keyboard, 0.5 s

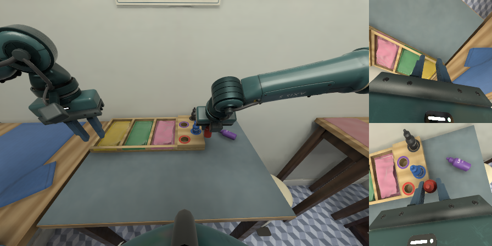R 90 289 358, 0 85 53, 100 0 1, 29. L -254 233 253, 0 99 10, -95 3 -30, 29. Base. Head 0 37. Camera 396, 0 60 80, 100 0 0

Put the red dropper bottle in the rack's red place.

R> a55 s2 x5
